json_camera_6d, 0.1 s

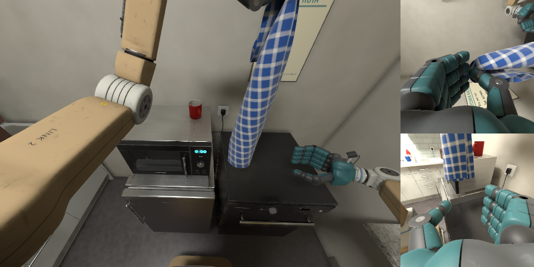R 458 141 636, -88 -12 47, 44 -60 67, 79, tips 0 -54 180, 43 51 183, 14 51 183, -14 51 183, -43 51 183. L 184 -342 293, 98 14 17, -22 63 75, 0, tips 0 16 180, 43 -5 184, 14 -5 184, -14 -5 184, -43 -5 184. Head 2 42. Camera 794, 0 -74 -67
{"right": {"position": [0.458, 0.141, 0.636], "rotation": [-0.202, -0.789, -0.580, 0.438, -0.603, 0.667], "gripper": 0.079, "thumb": [0.000, -0.054, 0.180], "index": [0.043, 0.051, 0.183], "middle": [0.014, 0.051, 0.183], "ring": [-0.014, 0.051, 0.183], "little": [-0.043, 0.051, 0.183]}, "left": {"position": [0.184, -0.342, 0.293], "rotation": [0.003, 0.764, -0.645, -0.216, 0.631, 0.745], "gripper": 0.000, "thumb": [0.000, 0.016, 0.180], "index": [0.043, -0.005, 0.184], "middle": [0.014, -0.005, 0.184], "ring": [-0.014, -0.005, 0.184], "little": [-0.043, -0.005, 0.184]}, "head": [0.033, 0.732]}

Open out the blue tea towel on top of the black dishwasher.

{"right": {"position": [0.458, 0.141, 0.636], "rotation": [-0.202, -0.789, -0.580, 0.438, -0.602, 0.667], "gripper": 0.080, "thumb": [0.000, -0.054, 0.180], "index": [0.043, 0.051, 0.183], "middle": [0.014, 0.051, 0.183], "ring": [-0.014, 0.051, 0.183], "little": [-0.043, 0.051, 0.183]}, "left": {"position": [0.185, -0.342, 0.293], "rotation": [0.003, 0.763, -0.646, -0.216, 0.632, 0.745], "gripper": 0.000, "thumb": [0.000, -0.007, 0.170], "index": [0.043, 0.004, 0.179], "middle": [0.014, 0.004, 0.179], "ring": [-0.014, 0.004, 0.179], "little": [-0.043, 0.004, 0.179]}, "head": [0.033, 0.732]}
